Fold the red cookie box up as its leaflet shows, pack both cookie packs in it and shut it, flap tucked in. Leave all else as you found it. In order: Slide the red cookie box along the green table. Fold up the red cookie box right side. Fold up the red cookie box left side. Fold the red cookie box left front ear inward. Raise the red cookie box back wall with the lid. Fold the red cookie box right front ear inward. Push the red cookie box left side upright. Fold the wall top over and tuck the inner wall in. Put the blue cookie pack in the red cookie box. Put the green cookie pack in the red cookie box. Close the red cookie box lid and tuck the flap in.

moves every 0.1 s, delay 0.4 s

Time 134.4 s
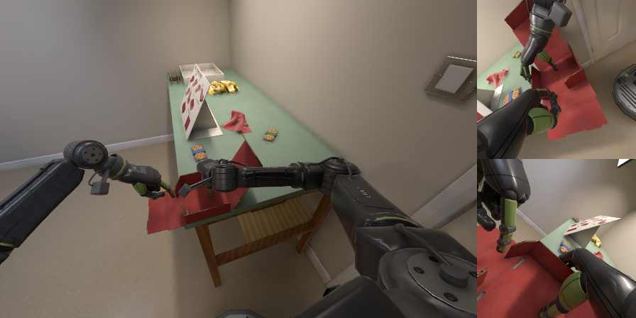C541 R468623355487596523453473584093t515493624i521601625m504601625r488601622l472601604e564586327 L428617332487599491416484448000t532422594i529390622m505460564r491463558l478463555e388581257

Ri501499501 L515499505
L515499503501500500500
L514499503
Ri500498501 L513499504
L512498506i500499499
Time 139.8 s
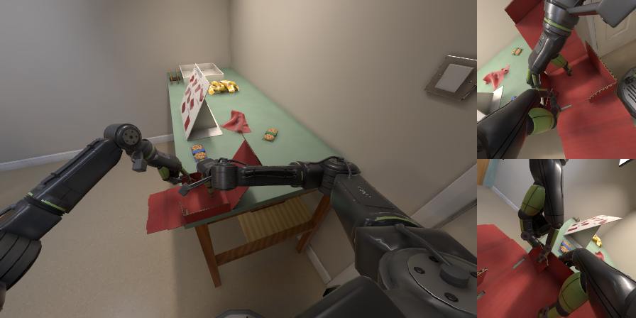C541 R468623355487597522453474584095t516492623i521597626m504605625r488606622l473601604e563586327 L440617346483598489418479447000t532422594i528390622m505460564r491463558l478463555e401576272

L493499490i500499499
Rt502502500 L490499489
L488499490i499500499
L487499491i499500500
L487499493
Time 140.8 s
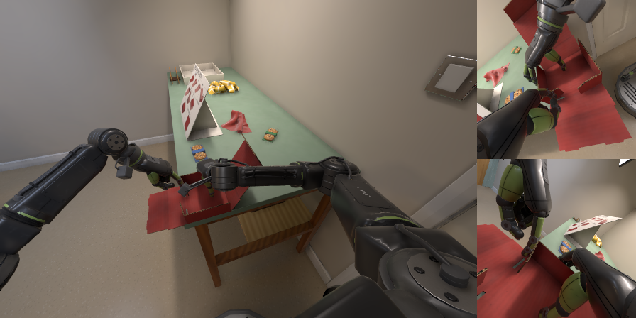C541 R468623355487597523453474584095t515491623i521598626m504605625r488606622l472602604e563586327 L433617340483598489418479447000t532422594i528390621m505460564r491463558l478463555e395578266

L478505487509500487500
L479508484509500486500
Ri501500500 L480509483509500485500
Rt503501501 L482511484509500485500
L484513485509500486500
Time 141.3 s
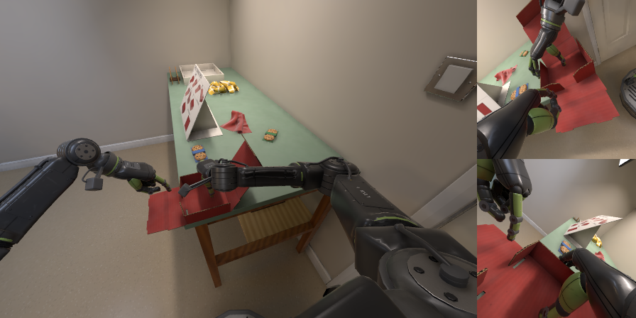C541 R468623355487597523453474584095t515491622i520598626m504605625r488606622l472602603e563586327 L423618336495600497416494446000t532422594i528390621m505460564r491463558l478463555e387582256

Rt504502501i500499500 L486514485509500486500
Rt504502500i500499500 L487515485509500485500
Ri500499500 L487516486509500484500
Ri500498501 L488516487509500485500
Ri500497501 L491517488509500486500e507517488
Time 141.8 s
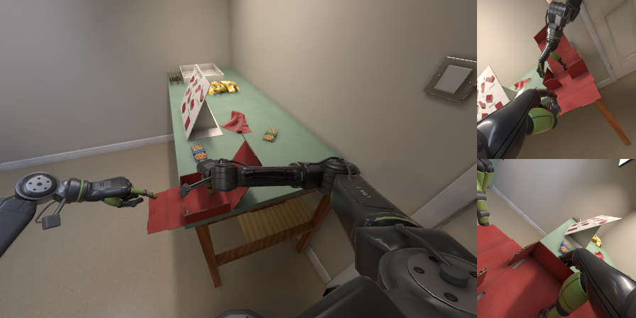C541 R468623355487597523453474584096t515491623i521598626m504605625r488606622l472602603e563586327 L413624329522596514419526448000t532422594i528390621m505460564r491463558l478463555e382593238

L495519490509500486500
Ri500498500 L500521492509500486500
L504522494509500487500
L508522495508500488500
L509520496507500489500
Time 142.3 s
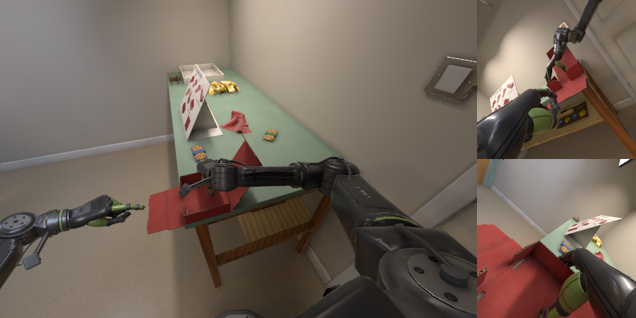C541 R468623355487597523453474584095t515491622i521597626m504605625r488606622l472602603e563586327 L407632322548582531431557455000t532422594i528390621m505460564r491463558l478463555e384603228

L507516498505500491500
L505511499503500494500
hold
L501501500
hold
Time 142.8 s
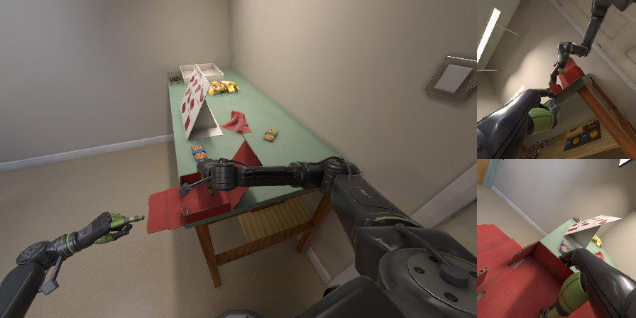C541 R468623355487597523453474584094t515491622i521596626m504605625r488606622l472602603e563586327 L410642319564564542446577465000t532422594i528390621m505460564r491463558l478463555e394613229

Ri500499501
hold
hold
Ri500497500 L501499500501500500500
Ri500498500
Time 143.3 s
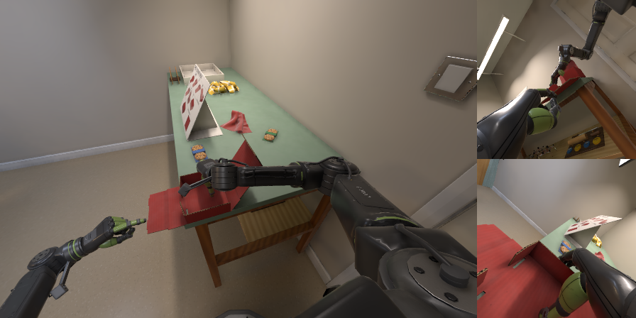C541 R468623355487597523453474584094t515491622i521596626m504605625r488606622l472602603e563586327 L411646319569557545452582468000t532422594i528390621m505460564r491463558l478463555e396615231

Ri500500499
hold
hold
Ri500501500
hold
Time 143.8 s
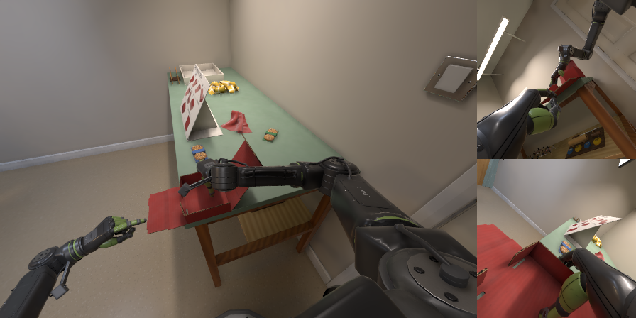C541 R468623355487597523453474584094t515491622i521596627m504605625r488606622l472602603e563586327 L412646319569557545452582469000t532422594i528390621m505460564r491463558l478463555e396615231

Lt500506508i499501501m500501504r500500501
Ri500498501 Lt497530526i497502502m500501522r500504511l501502504
Ri499497501 Lt491558532i494505503m499474553r498491546l501502525
Lt488570523i494505503m499441556r497460562l498480549
Lt486560506i496503501m499442537r496431549l493441545
Ri500498500 Lt490539496r497442520l493433522
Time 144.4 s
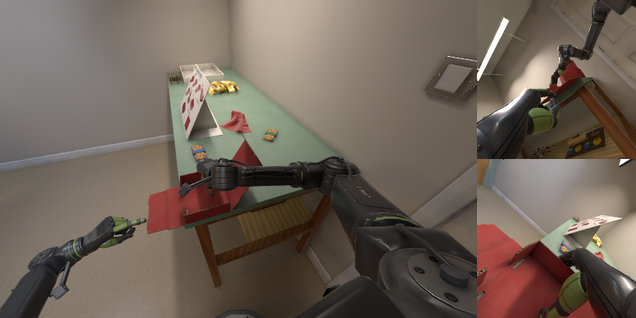C541 R468623355487597523453474584095t515491622i521598626m504605625r488606622l472602603e563586327 L412646319569557545452582469000t532423595i528390621m505460565r491463558l478463555e396615231

Lt494520496m500480500r501470501l497455501
Lm500489499r501486497l499481494
Ll500493497
Ll500496498
hold
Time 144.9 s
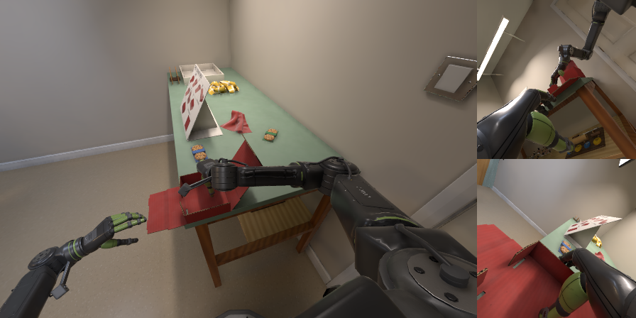C541 R468623355487597523453474584094t515491622i520596627m504605625r488606622l472602603e563586327 L412646319569557545452582469088t517503625i521395624m504405626r487407624l473416609e396615231

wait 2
Ri501499501
hold
Ri501498501
Ri500498500
Ri500498500
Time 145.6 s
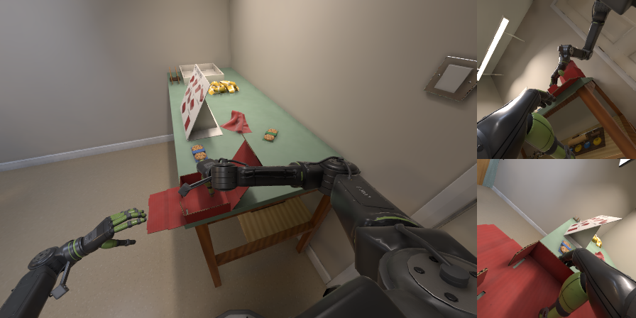C541 R468623355487597523453474584094t515491622i520596626m504605625r488606622l472602603e563586327 L412646319569557545452582469096t515512623i521394624m504394625r488393621l472396602e396615231

Ri500499500
Ri500501500
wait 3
Ri500500499
hold
Ri500501500
Ri500505500
Ri500506499
Ri500504499
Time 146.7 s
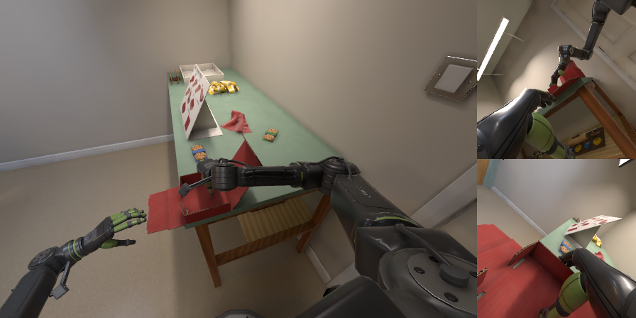C541 R468623355487597523453474584095t515491622i521597627m504605625r488606622l472602603e563586327 L411646319569557545452582469096t515512623i521394624m504394625r488393621l472396602e396615231

Ri500502499
Ri500502499
hold
Ri500503499
hold
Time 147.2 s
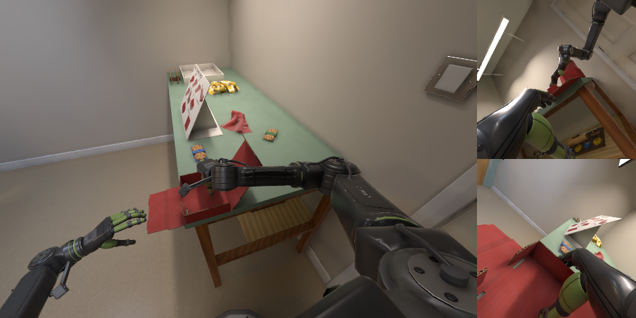C541 R468623355487596523453474584096t515491622i521603625m504605625r488606622l472602603e563586327 L411646319569557545452582469096t515512623i521394624m504394625r488393621l472396602e396615231

Ri500504499
hold
Ri500501500
Ri500499501
hold
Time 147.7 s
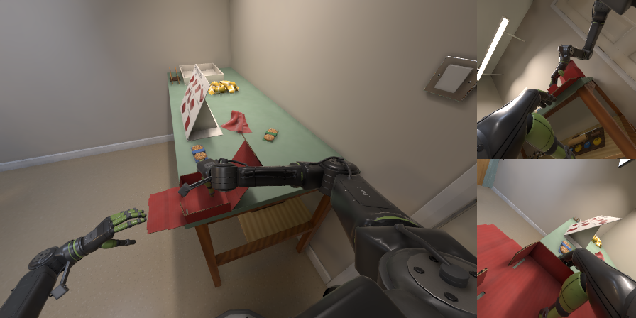C541 R468623355487596523453474584096t515491622i521604625m504605625r488606622l472602603e563586327 L412646319569557545452582469096t515512623i521394624m504394625r488393621l472396602e396615231

Ri500498501
hold
hold
hold
hold
Ri500498501
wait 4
